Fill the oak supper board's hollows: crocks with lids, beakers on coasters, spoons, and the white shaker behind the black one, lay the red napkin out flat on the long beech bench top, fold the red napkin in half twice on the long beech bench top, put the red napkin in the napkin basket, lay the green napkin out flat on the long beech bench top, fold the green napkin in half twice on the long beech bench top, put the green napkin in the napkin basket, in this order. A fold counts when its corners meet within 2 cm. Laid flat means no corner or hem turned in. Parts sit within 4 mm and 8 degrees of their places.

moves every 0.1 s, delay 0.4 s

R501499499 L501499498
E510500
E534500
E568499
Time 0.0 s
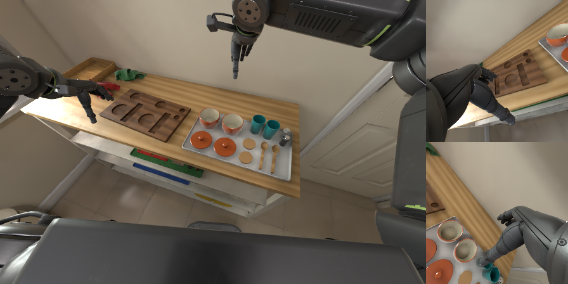C557 R517556358500600500505500600081t513490603i518589604m503589605r489590602l476588586e583519297 L415574329500600500495500400081t513510603i518411604m503410605r489410602l476412586e375558247 E504556

R501500498 E601499
E622498
E627498
E614498
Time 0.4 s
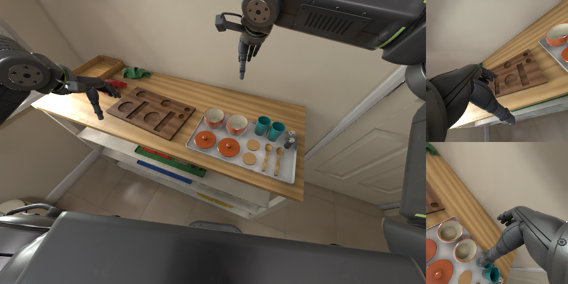C557 R532556355500600500517500599081t513490603i518589604m503589605r489590602l476588586e590519288 L427574338500600500484500401081t513510603i518411604m503410605r489410602l476412586e378558261 E511556

E585499
E550500
hold
hold
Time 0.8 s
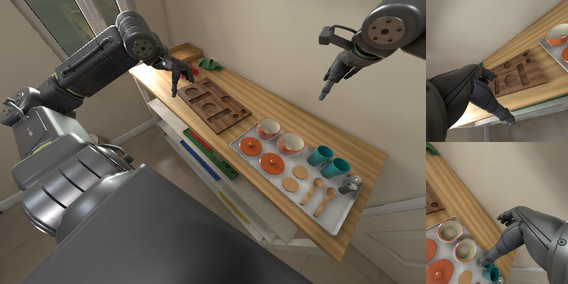C556 R590556325500600500563500578081t513490603i518589604m503589605r489590602l476588586e608520237 L490574361500600500437500422081t513510603i518411604m503410605r489410602l476412586e410558319 E540555

hold
hold
hold
hold
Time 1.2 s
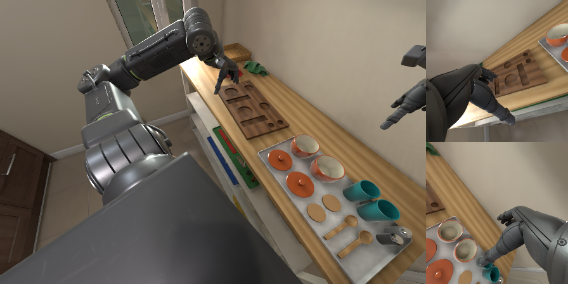C556 R605556308500600500575500566081t513490603i518589604m503589605r489590602l476588586e607520219 L513574361500600500425500434081t513510603i518411604m503410605r489410602l476412586e427558333 E550555

B500501500
B501505499
B502511497
B503518495
B505525493
B506531491
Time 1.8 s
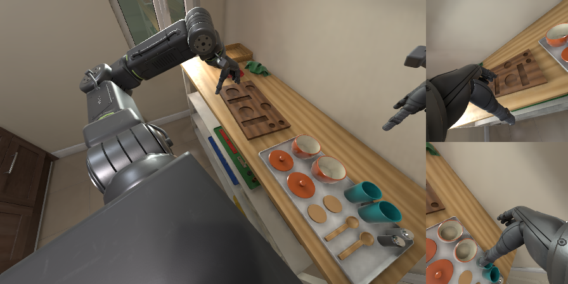C556 R605556308500600500575500566081t513490603i518589604m503589605r489590602l476588586e607520219 L513574361500600500425500434081t513510603i518411604m503410605r489410602l476412586e426558334 E550555

B507537490
L499500500 B508542488
B509547487
B510552486
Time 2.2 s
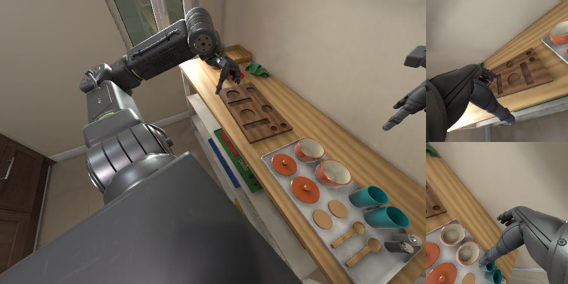C556 R605556308500600500575500566081t513490603i518589604m503589605r489590602l476588586e607520219 L513574361500600500425500434081t513510603i518411604m503410605r489410602l476412586e427558334 E550555

B511556485
B512559484
B512562483
B513564482
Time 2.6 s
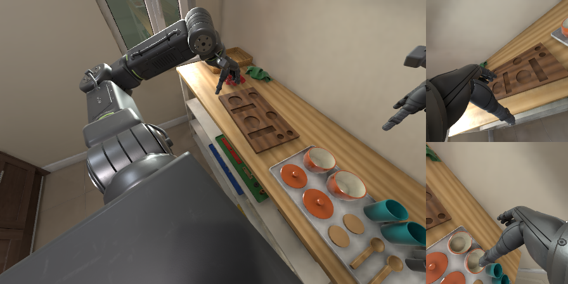C556 R605556308500600500575500566081t513490603i518589604m503589605r489590602l476588586e607520220 L513574362500600500425500434081t513510603i518411604m503410605r489410602l476412586e426558334 E550555

B513565482
B513565482
B513564482
B512563482
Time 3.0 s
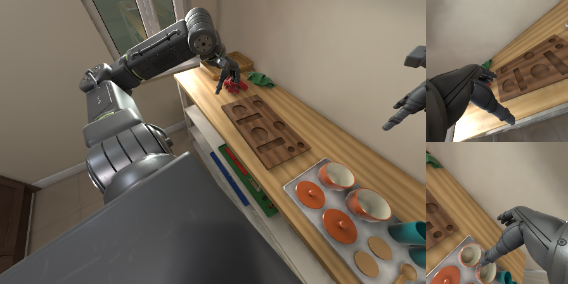C556 R605556308500600500575500566081t513490603i518589604m503589605r489590602l476588586e607520219 L514574361500600500425500434081t513510603i518411604m503410605r489410602l476412586e427558334 E550555

B512562483
B512560484
B511557484
B510553485
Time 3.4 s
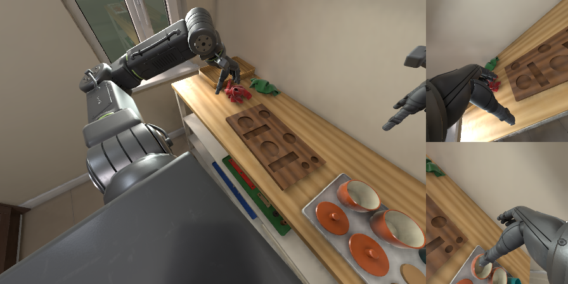C556 R605556308500600500575500566081t513490603i518589604m503589605r489590602l476588586e608520218 L514574361500600500425500434081t513510603i518411604m503410605r489410602l476412586e427558333 E550555

B510549487
B509544488
B507538489
B506532491
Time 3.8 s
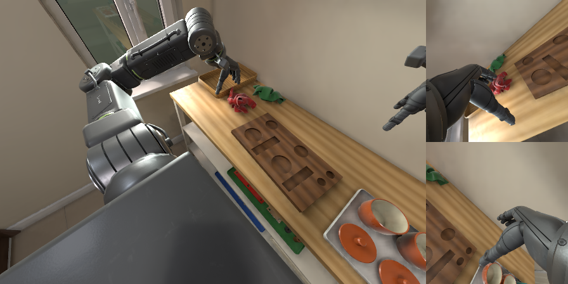C557 R605556308500600500575500566081t513490603i518589604m503589605r489590602l476588586e608520218 L514574361500600500425500434081t513510603i518411604m503410605r489410602l476412586e427558333 E550555

B505526493
B504520495
B502514496
hold
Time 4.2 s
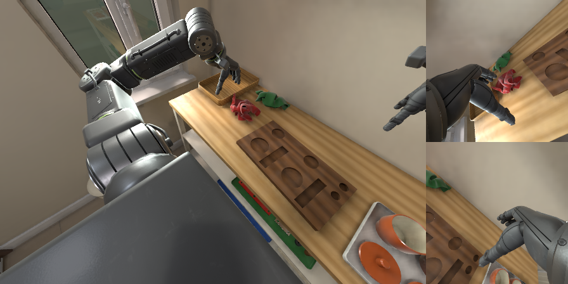C557 R605556308500600500575500566081t513490603i518589604m503589605r489590602l476588586e608520218 L514574361500600500425500434081t513510603i518411604m503410605r489410602l476412586e427557333 E550555

hold
hold
hold
hold
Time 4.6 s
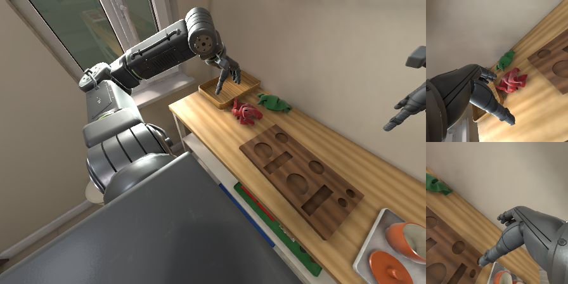C557 R605556308500600499575500566081t513490603i518589604m503589605r489590602l476588586e608519217 L514574361500600500425500434081t513510603i518411604m503410605r489410602l476412586e427557332 E550555

hold
hold
hold
hold
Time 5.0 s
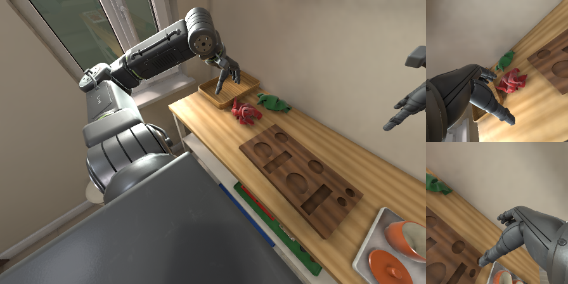C556 R605556308500600500575500566081t513490603i518589604m503589605r489590602l476588586e607520219 L513574361500600500425500434081t513510603i518411604m503410605r489410602l476412586e427558334 E550555

E496500
E480500
E452500
E418500
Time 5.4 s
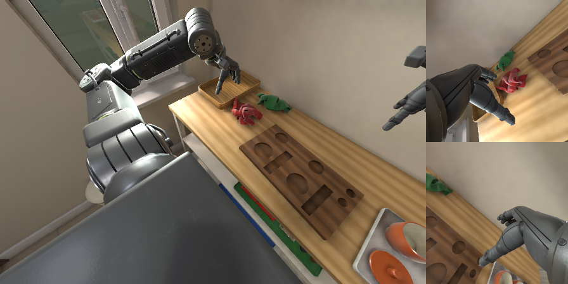C556 R605556308500600500575500566081t513490603i518589604m503589605r489590602l476588586e607520219 L514574361500600500425500434081t513510603i518411604m503410605r489410602l476412586e427558333 E550555

E387500
E363500
E350500
E349500
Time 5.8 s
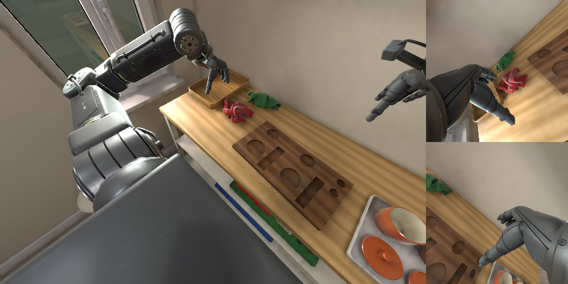C556 R591556323500600500564500577081t513490603i518589604m503589605r489590602l476588586e608520236 L492574361500600500436500423081t513510603i518411604m503410605r489410602l476412586e411558320 E541555

E360500
E382500
E414500
E449500
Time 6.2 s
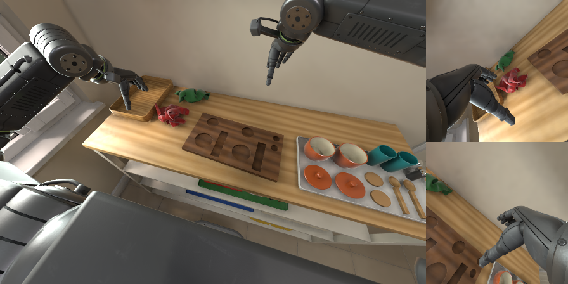C556 R522556357500600500509500600081t513490603i518589604m503589605r489590602l476588586e586520294 L419574332500600500491500400081t513510603i518411604m503410605r489410602l476412586e376558252 E506555

hold
hold
hold
hold
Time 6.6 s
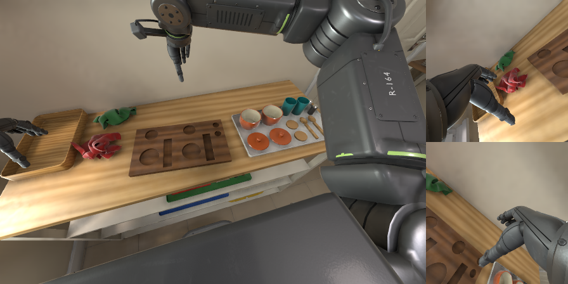C556 R468556354500600500467500594081t513490603i518589604m503589605r489590602l476588586e551520323 L384574288500600500533500406081t513510603i518411604m503410605r489410602l476412586e378558197 E482555

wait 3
Rt500497499i500504498m500502499
Rt500490495i500512494m500508496r500505498l500502499
Rt499484491i500520488m500515491r500511494l499508495
Rt499484489i500518487m500516489r500517488l499511491
Rt498489490m500510492r500513491l498515486
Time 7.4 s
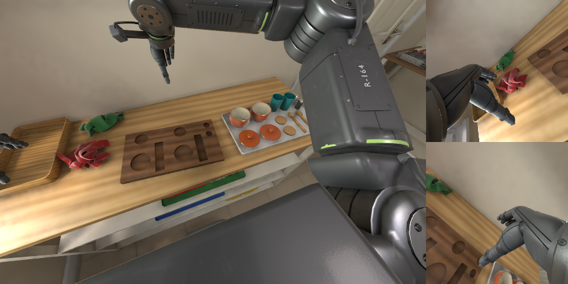C556 R464556352500600500464500593081t513489603i518590604m503590605r489590602l476588586e549520324 L383574284500600500536500407081t513510603i518411604m503410605r489410602l476412586e379558193 E480555

Rt499494494i500507493m500507494
Ri500502497r500505495
Rt502499499l499503496
R503500500m500501499
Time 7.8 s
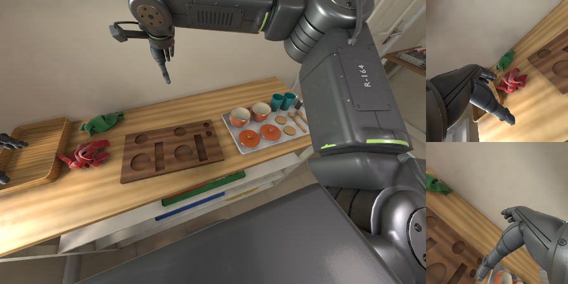C556 R464556352500600500464500593081t511471592i518608593m503607594r489606592l475598578e549520324 L383574284500600500536500407081t513510603i518411604m503410605r489410602l476412586e379558193 E480555

R508504501l500501499e506497499
R516510503e514494497
R529519507e526496497
R539526510e535504499
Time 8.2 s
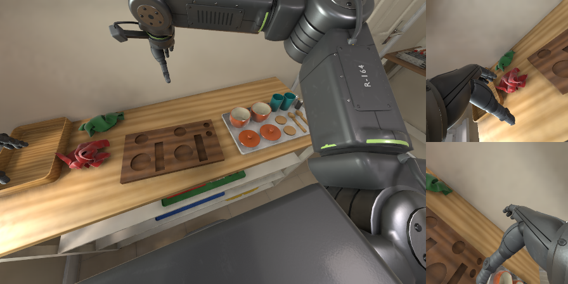C556 R464556352500600500464500593081t512469589i518610590m503610591r489610588l474605570e549520324 L383574284500600500536500407081t513510603i518411604m503410605r489410602l476412586e379558193 E480555

R547532513e541513500
R550536515e544519500
R552538516e545522499
R553538515e544523496
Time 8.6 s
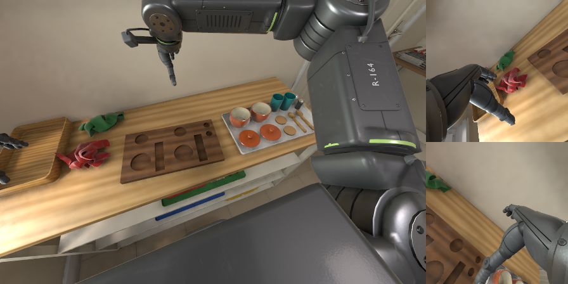C556 R471561355500600500464500593081t513469589i518610590m503611591r489611587l474605569e556518324 L383574284500600500536500407081t513510603i518411604m503410605r489410602l476412586e380558193 E480555

R552537514e543523494
R552538513e542524492
R552537513e540523490
R552537513
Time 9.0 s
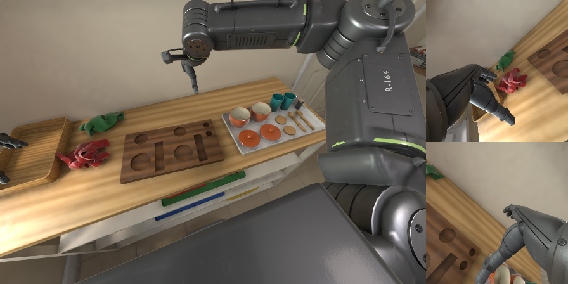C556 R486572360500600500464500593081t513469589i518610590m503611591r489611587l474605569e569525323 L383574284500600500536500407081t513510603i518411604m503410605r489410602l476412586e379558193 E480555

R552537514
R551537513
R552536513
R552536514
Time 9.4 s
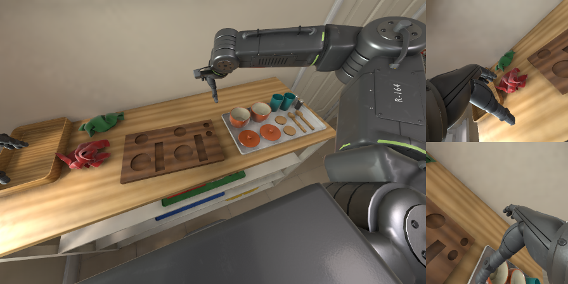C556 R501585365500600500464500593081t513469589i518610590m503611591r489611587l474605569e583532321 L383574284500600500536500407081t513510603i518411604m503410605r489410602l476412586e379558193 E480555

R551535513
R548533513e524514483
R541528511e517510487
R531522508500500500500
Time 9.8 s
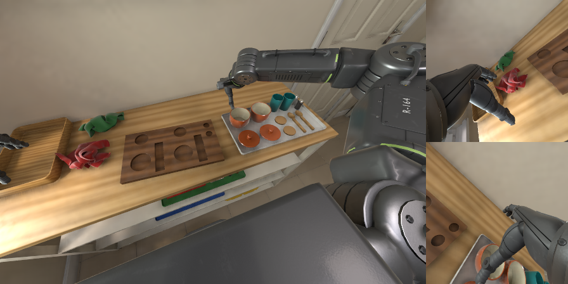C556 R517596370500600500464500593081t513469589i518610590m503611591r489611587l474605569e594539316 L383574284500600500536500407081t513510603i518411604m503410605r489410602l476412586e379558193 E480555

R519513504
hold
hold
hold
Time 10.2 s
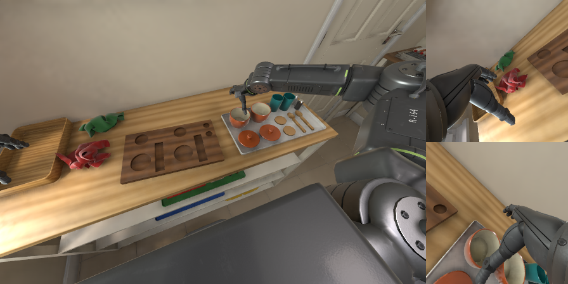C556 R530606374500600500464500593081t513469589i518610590m503611591r489611587l474605569e600544311 L382575284500600500536500407081t513510603i518411604m503410605r489410602l476412586e379559193 E480555

hold
hold
hold
hold
hold
